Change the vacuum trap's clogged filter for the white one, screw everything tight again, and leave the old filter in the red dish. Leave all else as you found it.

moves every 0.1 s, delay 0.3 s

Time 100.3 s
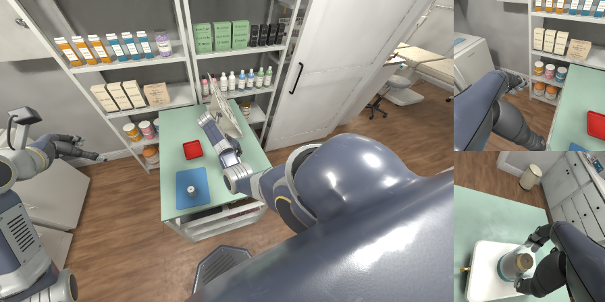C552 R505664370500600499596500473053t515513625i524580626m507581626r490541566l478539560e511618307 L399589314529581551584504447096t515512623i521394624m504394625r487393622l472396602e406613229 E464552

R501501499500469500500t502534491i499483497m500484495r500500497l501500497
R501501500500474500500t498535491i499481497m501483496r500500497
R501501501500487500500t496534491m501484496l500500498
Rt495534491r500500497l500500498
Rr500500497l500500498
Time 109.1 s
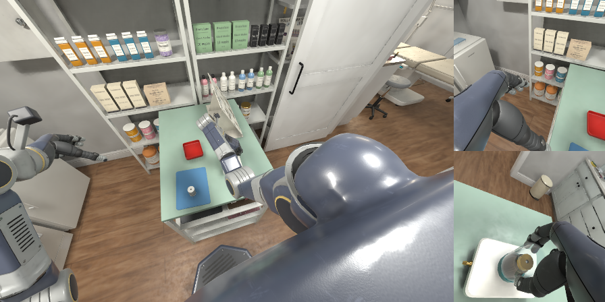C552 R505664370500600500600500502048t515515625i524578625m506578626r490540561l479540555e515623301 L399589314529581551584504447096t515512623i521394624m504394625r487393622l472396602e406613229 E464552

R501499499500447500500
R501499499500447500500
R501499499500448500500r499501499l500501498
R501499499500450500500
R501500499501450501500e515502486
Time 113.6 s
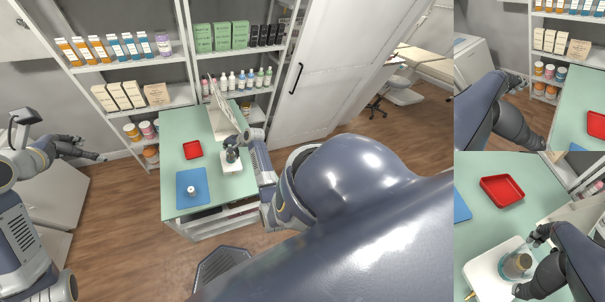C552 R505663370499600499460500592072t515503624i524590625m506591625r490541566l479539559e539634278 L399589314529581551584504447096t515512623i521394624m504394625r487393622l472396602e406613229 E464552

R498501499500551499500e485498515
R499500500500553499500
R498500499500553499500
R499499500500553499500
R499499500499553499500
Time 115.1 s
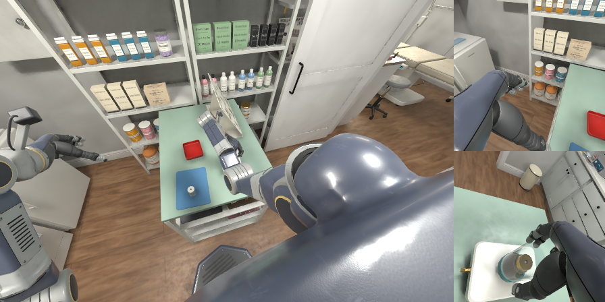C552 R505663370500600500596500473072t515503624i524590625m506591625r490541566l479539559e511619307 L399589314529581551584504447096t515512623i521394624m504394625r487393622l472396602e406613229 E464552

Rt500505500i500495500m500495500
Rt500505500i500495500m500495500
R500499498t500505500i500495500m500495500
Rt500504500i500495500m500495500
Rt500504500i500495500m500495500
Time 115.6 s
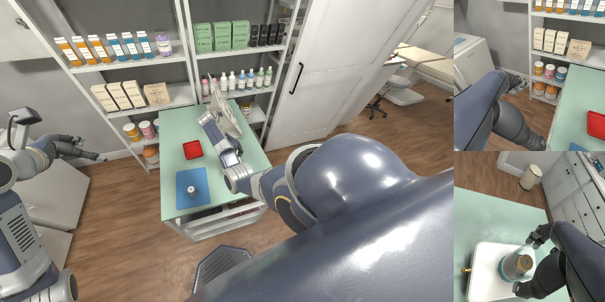C552 R505663370500600500596500473062t515508624i524585625m506586625r490541566l479539559e511618307 L399589314529581551584504447096t515512623i521394624m504394625r487393622l472396602e406613229 E464552

Rt500504500i500495500m500495500
Rt500504500i500495500m501495500
Rt500499500i500500499m501498500
Rt501509499i500496499m500496499
Rt501519497i499491499m500492498r500500497l500501498
Rt502527495i499487499m499488497l501500497
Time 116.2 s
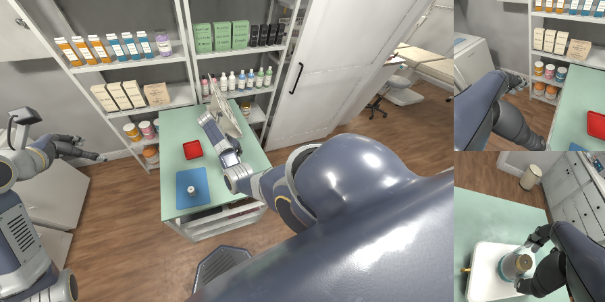C552 R505663370500600500596500473051t515513624i524579625m506579625r490541566l479539559e511618307 L399589314529581551584504447096t515512623i521394624m504394625r487393622l472396602e406613229 E464552

R501499500500499500500r500500497l501501497
R501498499500492500500t502526495i499485498m500486497r500500497l501501498
R501498499500483500500l500500498
R501498500501467500500r500500497l500500498
R501498500501454500500l500500498
R501499499500448500500t503527494r500501497l500501498
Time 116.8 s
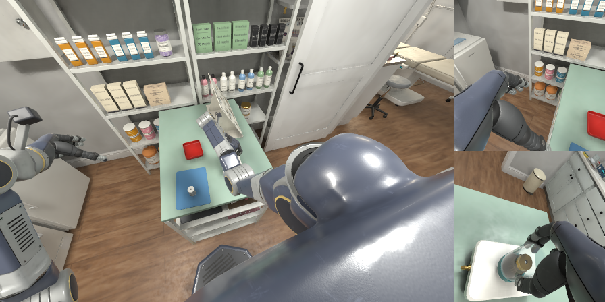C552 R505663370500600500599500485048t515515624i524578625m506578625r490541561l479540555e513621305 L399589314529581551584504447096t515512623i521394624m504394625r487393622l472396602e406613229 E464552

R501499499500447500500
R500499499500447500500
R500499499500447500500t503527494r500501498l500501498
R500499499500448500500
R500499499500449500500
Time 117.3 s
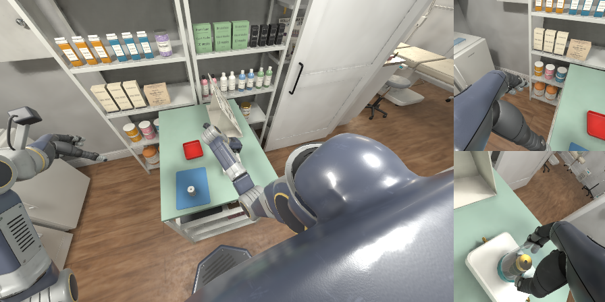C552 R505663370500600500569500572048t515514624i524578625m506578625r490541558l479541553e528632286 L399589314529581551584504447096t515512623i521394624m504394625r487393622l472396602e406613229 E464552

R500499499500450500500e513502485
R500500499500450501500e514500496
R500500499500449501500e515499508
R500500498500449500500
R500500498500448500500
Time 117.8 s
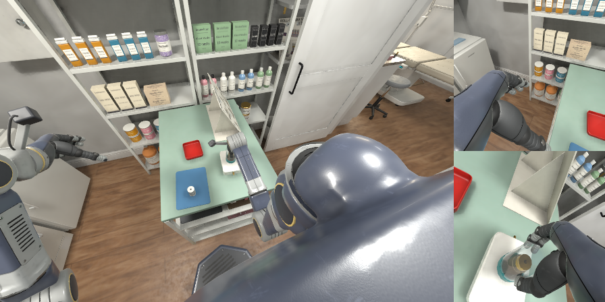C552 R505663371500600500479500598048t515515624i524578625m506578625r490542556l478541551e537635275 L399589314529581551584504447096t515512623i521394624m504394625r487393622l472396602e406613229 E464552

R500500498500447500500
R500500498500447500500e517486544
R500500498499447500500
R500500498499447500500
R500500498500447500500
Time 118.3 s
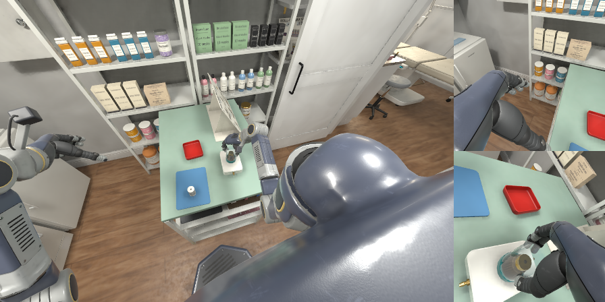C552 R505663371500600501407500536048t515515624i524578625m506578625r490542556l478541551e544631291 L399589314529581551584504447096t515512623i521394624m504394625r487393622l472396602e406613229 E464552

R501500498500447500500
R501501498500447500500
R501501498500447499500
R501501498500447499500
R501501498500446499500
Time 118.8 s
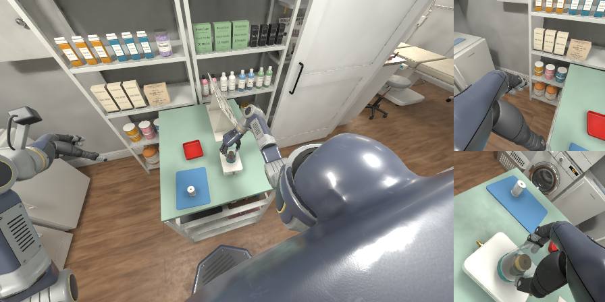C552 R505663370499600500420500440048t515515624i524578625m506578625r490542556l478541551e546615317 L399589314529581551585504447096t515512623i521394624m504394625r487393622l472396602e406613229 E464552

R501501498500447499500
R501501499500463499500
R501501499501485499500
R502501499501497500500
R502501499
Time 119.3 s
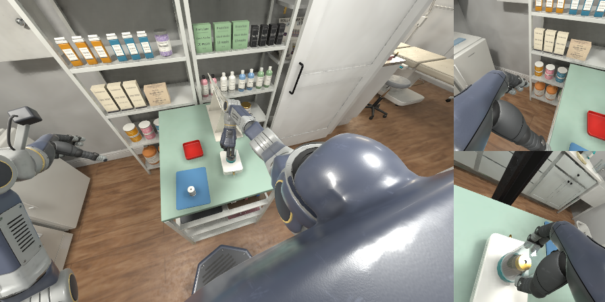C552 R505662370500600499501499400048t515515624i524578625m506578625r490542556l478541551e533600331 L399589314529581551585504447096t515512623i521394624m504394625r487393622l472396602e406613229 E464552

Rt503524496i498487498m500488497r499501500
Rt502511499i499494500m500495499
Rt500499500i500501500m500501500r500499500
R501501499501505499500t500498500i500502500m500502500r501499500
R501500499501512499500t501497500i500503500m500503500
R500500499501526500500t501497500i500503500m500503500
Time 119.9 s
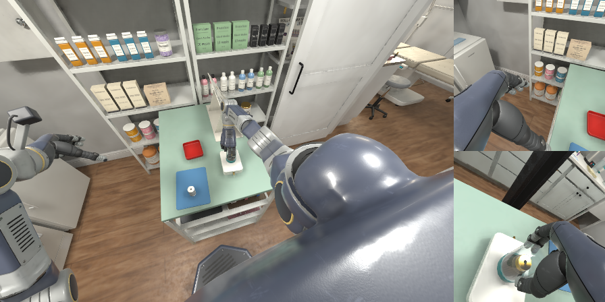C552 R505662370499600499502499400050t514514624i524579626m506579626r490542556l478541551e533599331 L399588314529581551584504447096t515512623i521394624m504394625r487393622l472396602e406613229 E464552

R500500499501542500500t501491500i500508500m500509500r500499502l500499502
R500500498500551500500t500491500i500509500m500509500r499499506l500498505e527526478
R500499498500553500500t500494500i500506500l500499504
R500499498501553500500
R500499498501553500500r500500502l501499503
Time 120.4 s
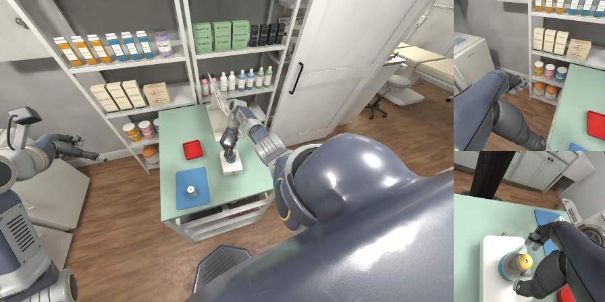C552 R505663370501600500445500416068t515505624i524588626m506588626r491541559l478540553e542608324 L399589314529581551584504447096t515512623i521394624m504394625r487393622l472396602e406613229 E464552

R500499498500553500500m501500500r500500502
R500499499500553501500r500500502l501499503
R500499499500553501500r500500502
R500500498500553500500r500500502
R500500498500553499500l500500501
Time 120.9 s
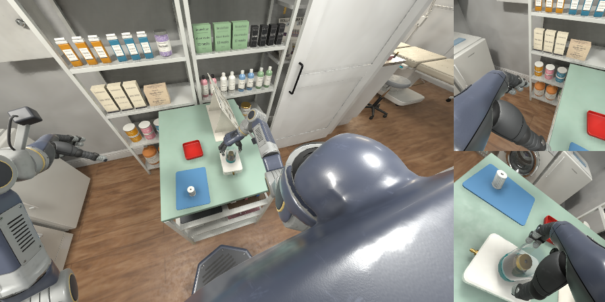C552 R505663370500600500400500503072t515503624i524590626m506590626r490541564l479539558e546626300 L399589314529581551584504447096t515512623i521394624m504394625r487393622l472396602e406613229 E464552

R499499499500553499500
R498499499500552500500
R499499499501551500500
R499500499501550499500e486502490
R499500499500550499500
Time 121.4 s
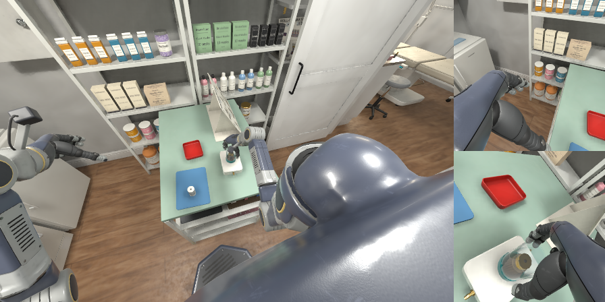C552 R505663370499600499459501591072t515503624i524590626m507590626r490541566l479539559e539634278 L399589314529581551584504447096t515512623i521394624m504394625r487393622l472396602e406613229 E464552

R498500499500551499500e485498515
R499500500500552499500
R498500499500552499500
R499499500499553499500
R499499500499554499500
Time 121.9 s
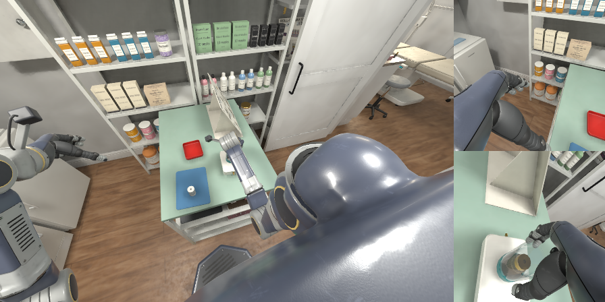C552 R505663370499600500544500590072t515503624i524590626m507590626r490541566l479539559e532634280 L399589314529581551585504447096t515512623i521394624m504394625r487393622l472396602e406613229 E464552

R499499499499554499500
R499498498499551500500
R499498498499546500500
R499498498499540500500
R499498498499524500500
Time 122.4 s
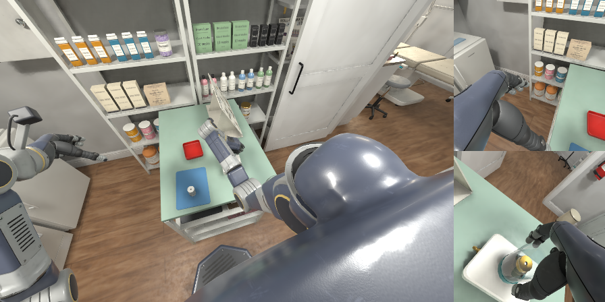C552 R506663371499600501599500511072t515503624i524590626m507590626r490541566l479539559e517625299 L399589314529581551585504447096t515512623i521394624m504394625r487393622l472396602e406613229 E464552

hold
hold
R501499499500500500500
hold
Rt500504500i499497500m500496500
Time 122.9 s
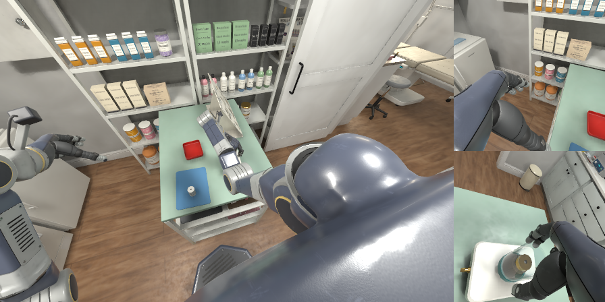C552 R505663370500600500596500473072t515503624i524590626m507590626r490541566l479539559e511618307 L399589314529581551584504447096t515512623i521394624m504394625r487393622l472396602e406613229 E464552

Rt500505500i499496500m500495500
Rt500505500i500496500m500495500
Rt500505500i500496500m500495500
Rt500505500i500496500m500495500
Rt500504500i500496500m500495500
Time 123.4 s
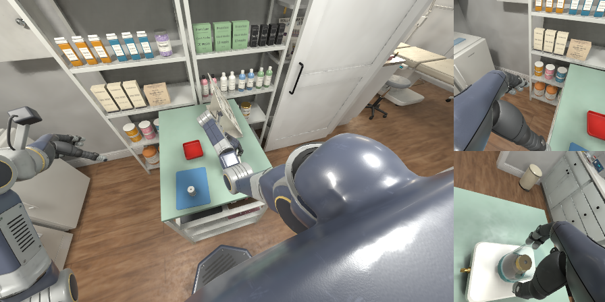C552 R505663370500600500596500473064t515507624i523586626m507586626r490541566l479539559e511618307 L399589314529581551584504447096t515512623i521394624m504394625r487393622l472396602e406613229 E464552

Rt500504500i500496500m500495500
Rt500504500i500495500m500495500
R500499499500499500500t500499500i500495500m500499500
R500499499500492500500t500499500i500499500
R500499499500482500500t501510499i500496499m500495498r500500499l500501499
R500498499501467500500t501520497i499491498m499490497r500500497l501501498
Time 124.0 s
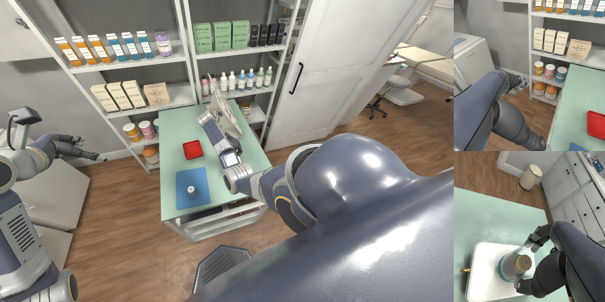C552 R505663370500600500596500473052t515512624i524580626m507579626r490541566l479539559e511618307 L399589314529581551584504447096t515512623i521394624m504394625r487393622l472396602e406613229 E464552

R501499499501454500500t501527495i499487498m499486496l501500497
R501499499500449500500r500500497l501500497
R501499499500447500500t501526495i499486498m500485497r500500497
R501499499500447500500m500486497l501500498
R501499499500447500500t501527495r500500497l500500498
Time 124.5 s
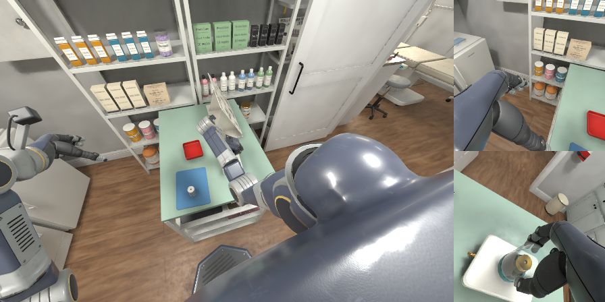C552 R505662370500600500592500539049t516514624i524578625m506578625r490541563l479539556e521628294 L399589314529581551584504447096t515512623i521394624m504394625r487393622l472396602e406613229 E464552

R500499499500448500500
R500500498501449500500r500501497l500500498
R501500498501450500500
R501500499500450501500e513500497
R501500499499450501500t500526494r500501498l500501499e517498510
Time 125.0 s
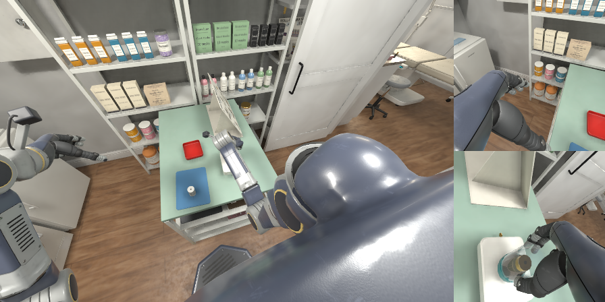C552 R505662370500600500516500599048t516514624i524578625m506578625r490541559l479539553e533635276 L399589314529581551584504447096t515512623i521394624m504394625r487393622l472396602e406613229 E464552

R501500499500449501500
R501500499500448501500
R501500499499448500500r499501499l500501499
R501500499499447500500
R501500499499446501500
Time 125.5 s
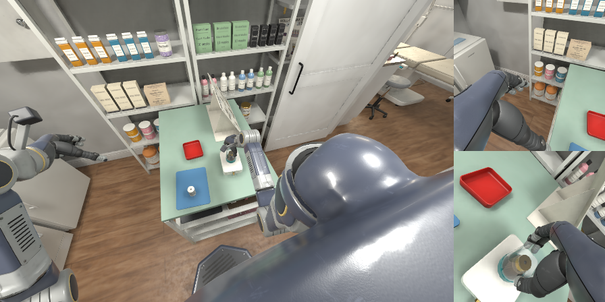C552 R505662370500600500428500570048t515514624i524578625m506578625r490542556l478540552e540634282 L399589314529581551584504447096t515512623i521394624m504394625r487393622l472396602e406614229 E464552

R501500499499446501500
R501501499499447500500
R501501500499447500500
R501500499499447500500
R501501499499447499500
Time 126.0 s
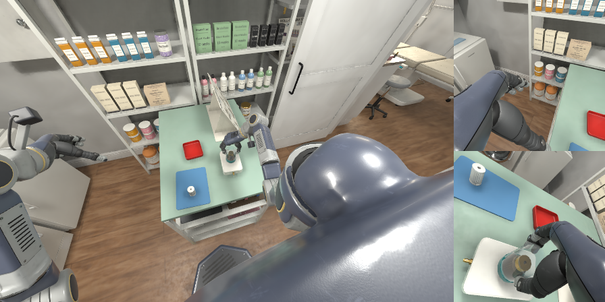C552 R505662370500600501401500486048t515514624i524577625m506578625r490543556l478541551e545623307 L399589314529581551584504447096t515512623i521394624m504394625r487393622l472396602e406614229 E464552

R501501499499447499500
R501501499499447499500
R501500499499447499500
R501499499500463499500
R501498499500485499500
